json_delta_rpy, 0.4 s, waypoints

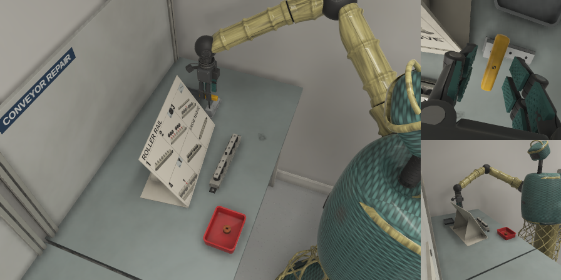R 834 -252 1008, -1 0 -100, 23 -97 0, 46. Base. Camera 141 669 2128, 37 -50 -78, -82 -58 -2

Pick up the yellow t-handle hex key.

{"arm": {"position": {"x": 1.6, "y": -4.2, "z": -39.3}, "rotation": {"roll": 0.0, "pitch": -0.1, "yaw": 0.0}}}
